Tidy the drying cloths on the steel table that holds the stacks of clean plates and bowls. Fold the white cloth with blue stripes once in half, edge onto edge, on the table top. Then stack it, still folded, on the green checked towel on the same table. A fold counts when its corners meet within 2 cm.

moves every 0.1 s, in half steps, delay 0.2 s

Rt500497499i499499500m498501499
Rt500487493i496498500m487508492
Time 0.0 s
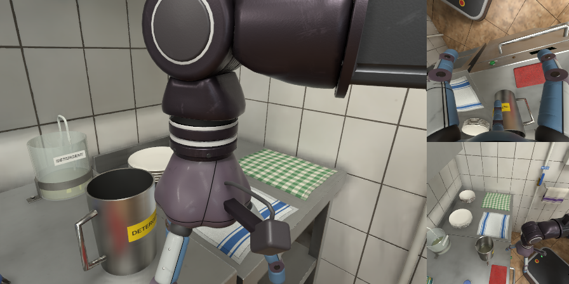C521 R497561302500600500400500496142t500418647i571541647m429541647e520499292

Ri485491505m486508492
Ri485491504m487508491
Ri485491504m492505494
Ri485491502
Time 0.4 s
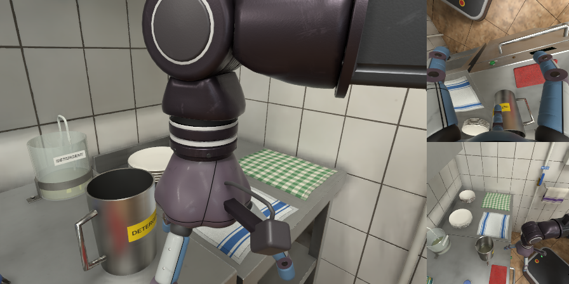C521 R497561302500600500400500496142t500406640i559534650m416549639e520499292

Ri485491501
Ri485491500
Ri485491499
Ri485492498
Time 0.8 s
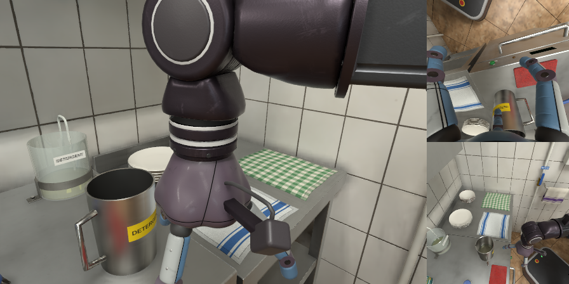C521 R497561302500600500400500496142t500405640i543525652m412551636e520499292

Ri487493498
Ri488494498
Ri490494499
Ri490494498
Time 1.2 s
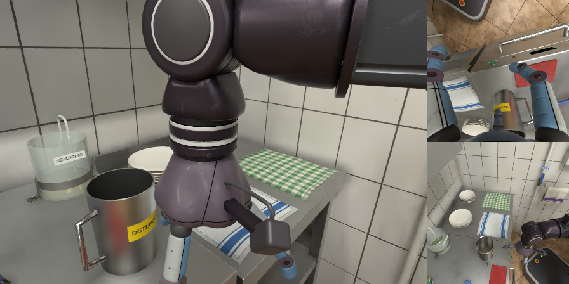C521 R497561302500600500400500496136t500405640i526515650m412551636e520499292

Ri490494498
R505500507499504502500i490494497
R521500533501516507500i493496498
R538500565501528512500
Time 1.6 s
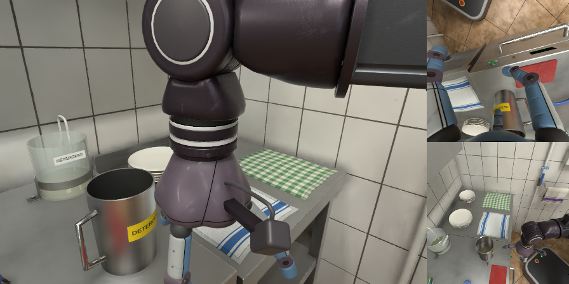C521 R497561302500600500400500497125t500405640i513507648m412551636e520499292

R554498587502538514500t500499500
R559498596502542517500
R560496597502544517500t500499500
R560496597502546517500t500499500
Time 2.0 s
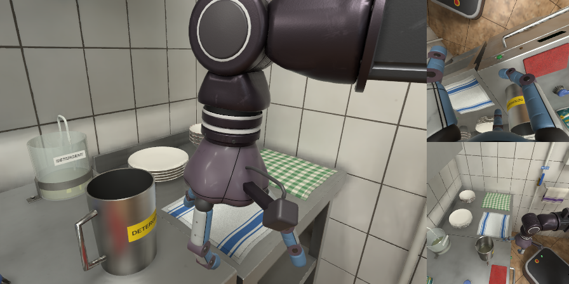C521 R504561315492600501401492515123t500404640i509505647m412551636e530499301

R560494597502546517500
R560494597502544517500
R559494596503544515500
R559492596505544516500
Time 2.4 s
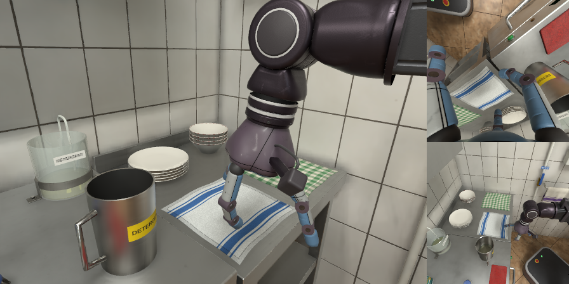C521 R512560329484599504409484537124t500403640i509505647m412551636e539499309

R559492596505544516500
R559490596502544517500
R559490596502544517500
R559490596502544517500
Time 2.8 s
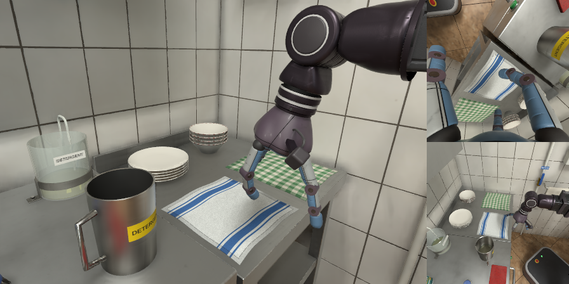C521 R521559345476597511423475558124t500403640i509505647m412551636e551499319

R559490596502544517500
R560490597502546517500
R560490597502546517500
R559488596502544517500
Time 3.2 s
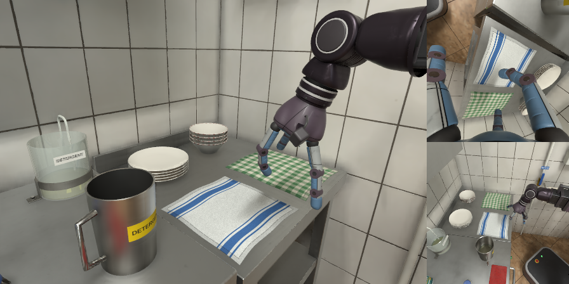C521 R531557364470594519446467577124t500403640i509505647m412551636e563499331

R559488596505544516500
R553488588503542515500
R538492562503530511500
hold
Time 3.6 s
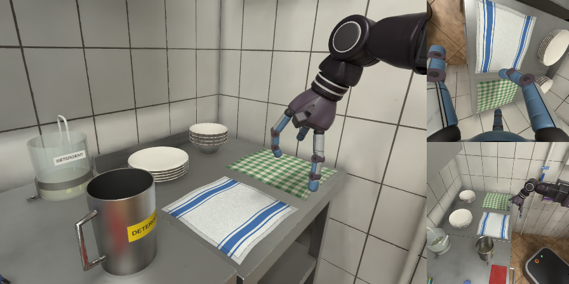C521 R539555378467591527467462587124t500403640i509505647m412551636e570499338

hold
hold
hold
hold
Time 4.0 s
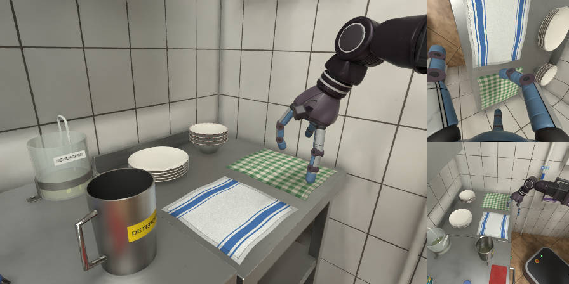C521 R543554384467589531477461589124t500403640i509505647m412551636e574499342

R500508500e500508500
R500520500e500518500
R500534500e500534500
R500550500e498546504
R500562500e497554505
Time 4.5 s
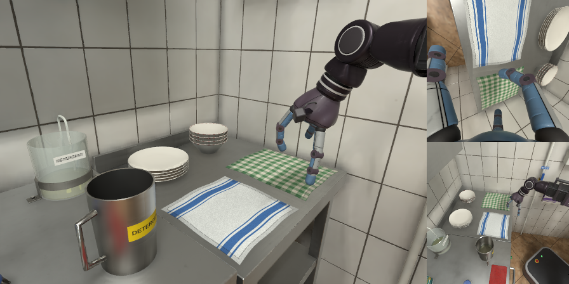C521 R543557384467589531477461589124t500403640i509505647m412551636e574502342

R500572500e494558508
R500572500e496558507
R500570500e498558504
R500570500e498558504
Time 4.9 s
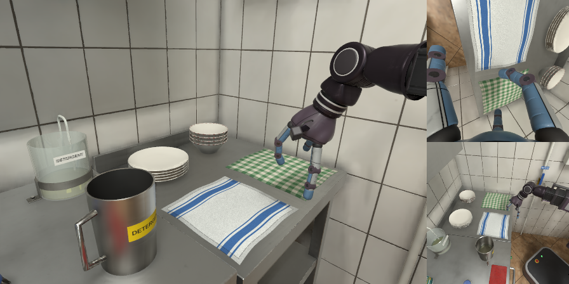C521 R543565384468590530477462589124t500403640i509505647m412551636e573509343

R500568500e499558502
R500568500e499558502
R500570500e499558502
R502568501e499558502
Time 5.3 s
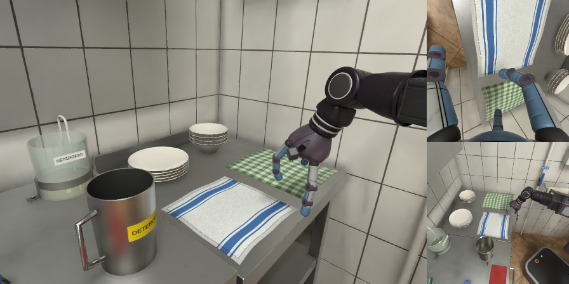C521 R543575384468590530477462589124t500403640i509505647m412551636e573519343

R502568501e499558502
R500566500e502558501
R500564500e500558500
R500558500e504558497
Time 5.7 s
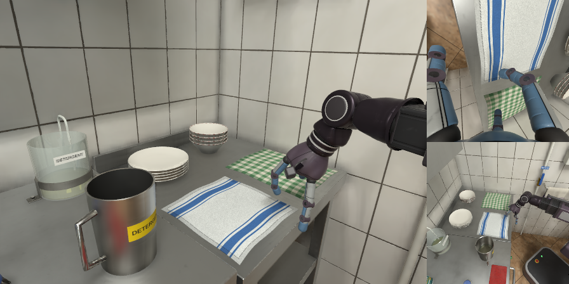C521 R543587384468590530477462589124t500403640i509505647m412551636e573531343

R500548500e505550496
R500530500e504532497
hold
hold
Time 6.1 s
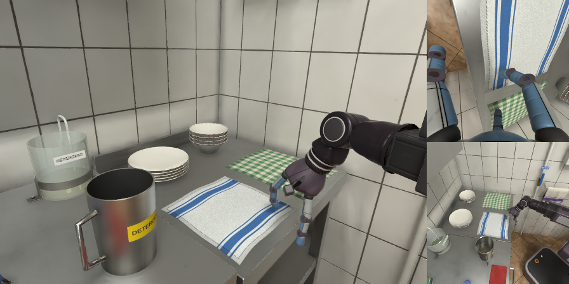C521 R543595384467589531477461589124t500403640i509505647m412551636e573540342

hold
R503500508500502500500
R505500516498504499500
R505502516
hold
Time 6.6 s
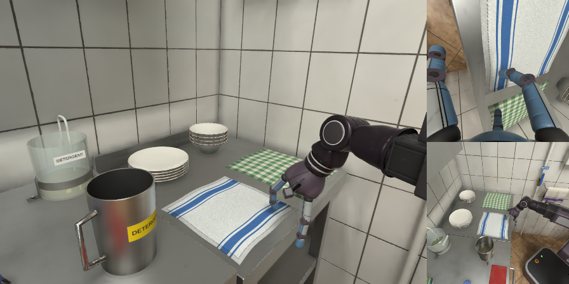C521 R543595385467589531478461589124t500403640i509505647m412551636e574540342

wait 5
R500502500
R500504500
R500506500
R500506500
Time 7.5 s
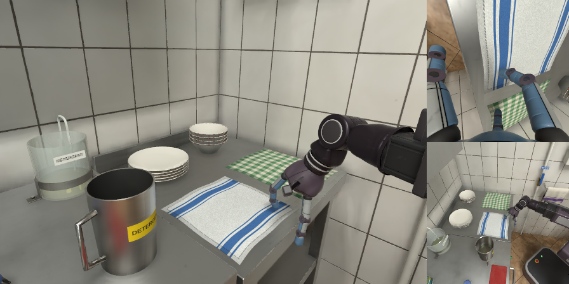C521 R543595386467589531479461590124t500403640i509505647m412551636e573540344

R500508500
R500510500
R500510500
R500512500
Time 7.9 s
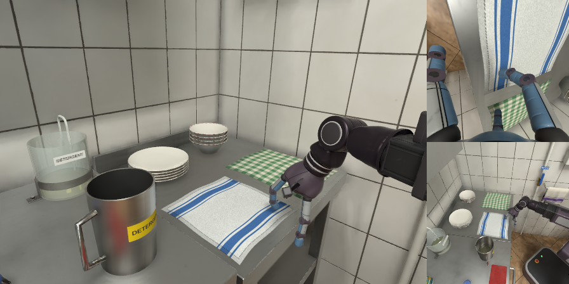C521 R543596386467589531479461590124t500403640i509505647m412551636e573541344

R500512500
R500512500
R500512500
R500512500
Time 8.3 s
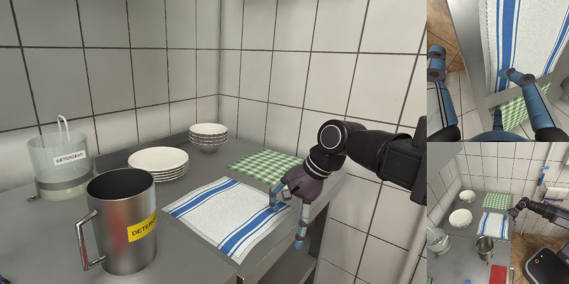C521 R543598386467589531479461590124t500403640i509505647m412551636e573543344

R500514500
R500514500
R500514500
R501498503i500499501e500498500
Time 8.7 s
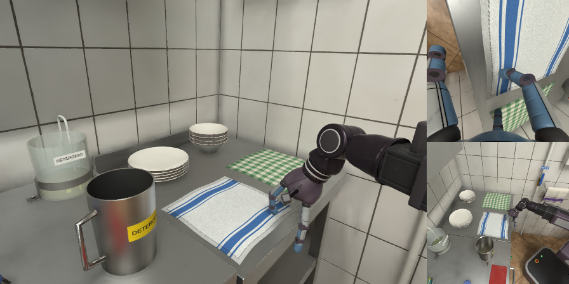C521 R543601386467589531479461590123t500403640i509505646m412551636e573546344

R500496504i499495502
Ri497491500
R499500502i497491500
hold
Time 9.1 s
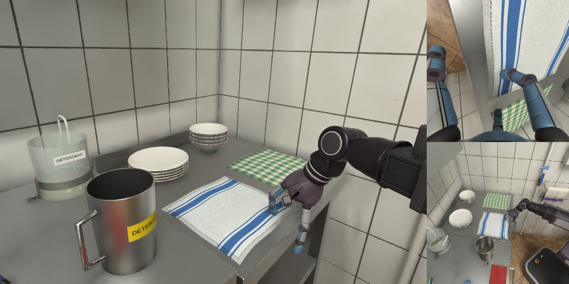C521 R543601386467589531479461590124t500403640i509506647m412551636e574546344

R504502497i499494498
R512504490i500495497
R521504481i504497499
R527502474i504497499
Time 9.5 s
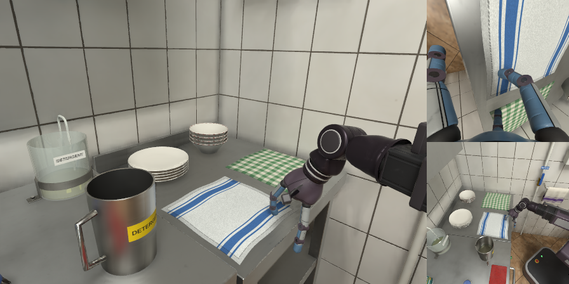C521 R543600386467589531479461590123t500403640i508504648m412551636e574546344

R531502471i502497498
R531502471i499498498
R531500471i495500498
R530500473i495502499
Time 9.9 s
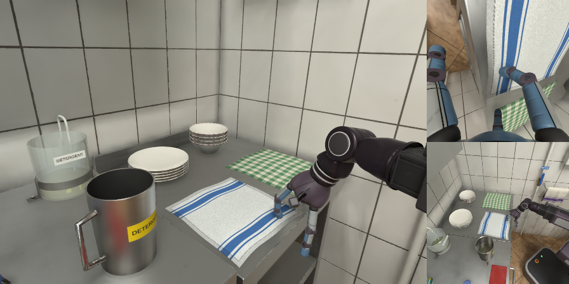C521 R547601383467589531479461590125t500403640i512503647m412551636e577546341

R526500475i497502501
R518500482i500501501
hold
hold
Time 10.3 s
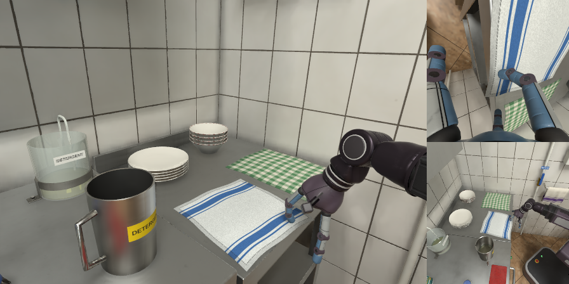C521 R552601378467589531479461590123t500403640i508505646m412551636e581546336

hold
Rt500510505
hold
Rt500519508
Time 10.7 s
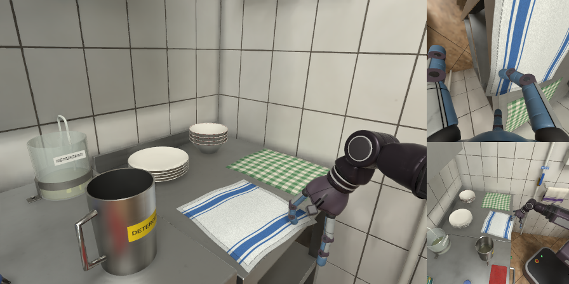C521 R553601377467589531479461590122t500406641i509505646m412551636e582546335

Rt500522508
Rt500522507
Rt500522505
Rt500523503
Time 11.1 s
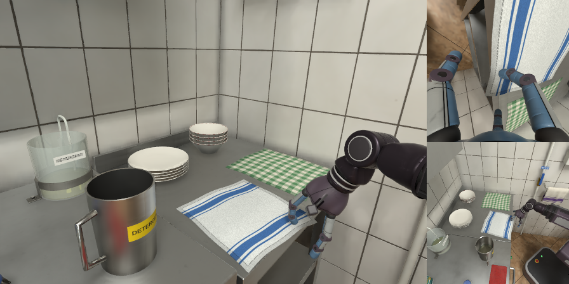C521 R553601377467589531479461590107t500428650i509505646m412551636e582546335

Rt500524501
Rt500524499
Rt500524497
Rt500524494
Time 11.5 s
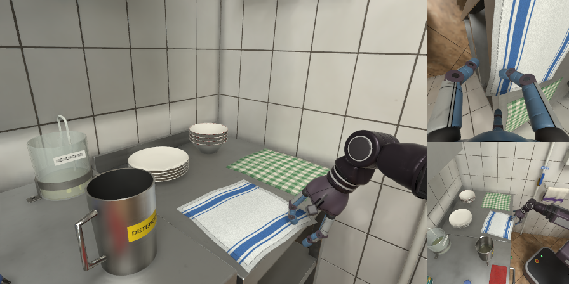C521 R553601377467589531479461590087t500457654i509505646m412551636e582546335

Rt500521494
hold
hold
hold
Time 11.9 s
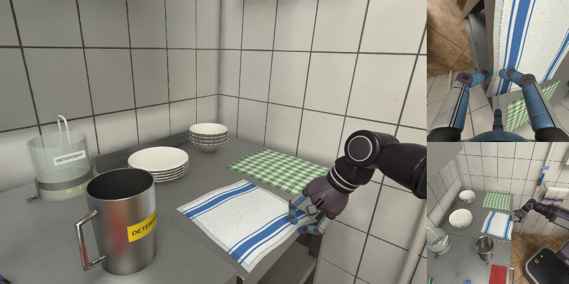C521 R553601377467589531479461590067t500488647i509506646m412551636e582546335

hold
Rt500508497i495496498
hold
Rt500507497
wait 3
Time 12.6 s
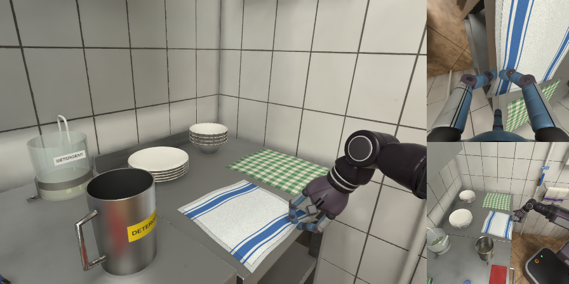C521 R553600377467589531479461590064t500492646i507506646m412551636e582546335

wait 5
R500498500
R500486500e500486500
R500468500e500468500
R500452500e500454500
R500446500e500446500
R500454500e500454500
R500472500e500472500
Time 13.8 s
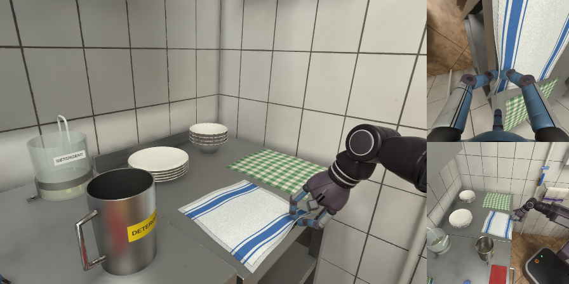C521 R553597377467589531479461590064t500492646i507506646m412551636e582542335

hold
hold
hold
hold
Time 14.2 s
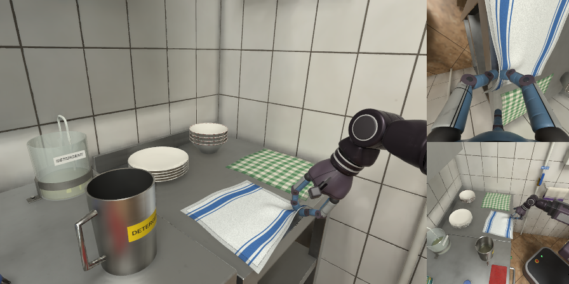C521 R553591377467589531479461590064t500492646i507506647m412551636e582536335

hold
R493508510492504494500
R485518521483508485500
R478524529475512478500
R476524533473512475500
R477520531473512475500
